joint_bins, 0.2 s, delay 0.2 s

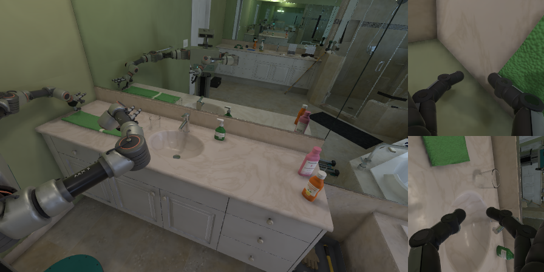R joints 98 13 -92 88 -126 54 -108, 673 107 191, 70 42 -57, 60 9 80, 29, tips 0 -24 145, 23 102 130, 0 22 147, -23 103 129. L joints 88 67 -107 36 -90 34 -166, 655 850 59, 52 49 -70, -58 -40 -71, 34, tips 0 27 145, 23 -102 129, 0 -25 147, -23 -102 129. Torso joints 700. Base. Camera 189 -793 795, 66 48 -57, 63 -77 7

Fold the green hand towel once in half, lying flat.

128 128 128 128 128 128 128 57 128 128 128 128 128 128 128 128 128 128 128 128 128 128 128 128 128 128 128 69 128 128 128 128 128 128 128 128 128 128 128 128 128 128 128 128
